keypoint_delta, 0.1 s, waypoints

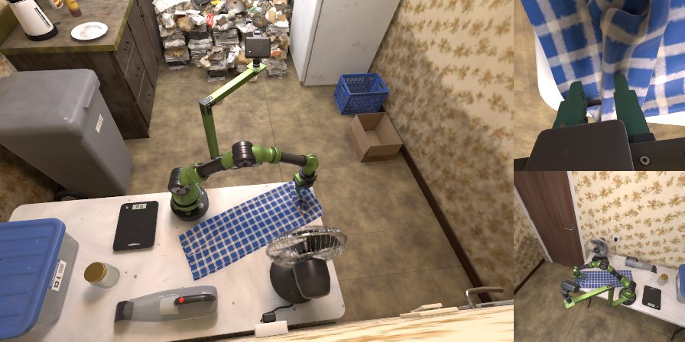R 244 1040 584, 0 100 0, -91 1 -42, 30. Camera 1819, 2 84 55, 100 -3 0

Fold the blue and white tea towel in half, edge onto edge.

R500518500500500500500500500
